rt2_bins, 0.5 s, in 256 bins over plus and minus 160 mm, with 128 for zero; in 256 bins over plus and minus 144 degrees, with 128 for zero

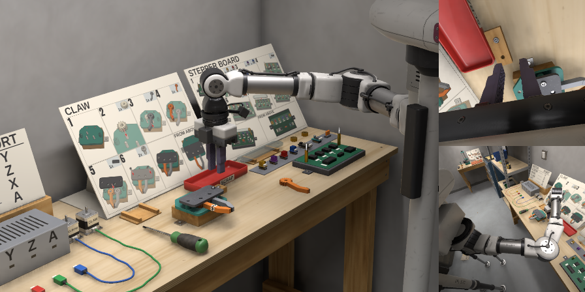R 746 262 90, 1 0 -100, -96 -29 -1, 23. Camera -815 1041 796, 84 -42 -35, -46 -89 -3

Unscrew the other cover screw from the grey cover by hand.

0 114 138 131 128 129 78 202
